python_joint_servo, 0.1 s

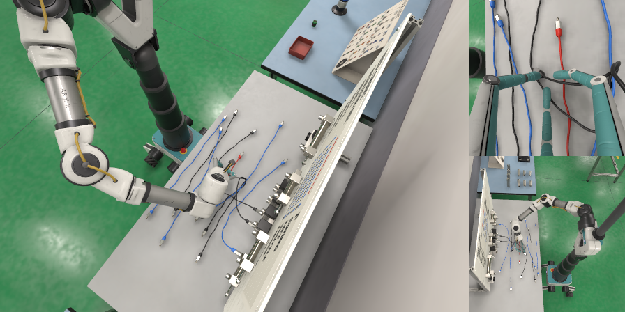R joints 57 40 -96 65 -67 60 -135, 468 -122 35, -25 46 -85, 76 -46 -47, 27, tips 0 -20 199, 18 10 200, -17 10 199. Torso joints 527. Base. Camera 709 -396 1038, -22 33 -92, 81 59 2
arm.servo_j([0.998, 0.704, -1.679, 1.139, -1.167, 1.041, -2.352])
arm.gripper.move(0.027)
arm.move_thumb(0.000, -0.020, 0.199)
arm.move_index(0.018, 0.010, 0.200)
arm.move_middle(-0.017, 0.010, 0.199)
torso.move(0.527)
base.move(0.000, 0.000, 0.000)

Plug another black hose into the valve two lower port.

arm.servo_j([0.990, 0.696, -1.681, 1.132, -1.170, 1.029, -2.354])
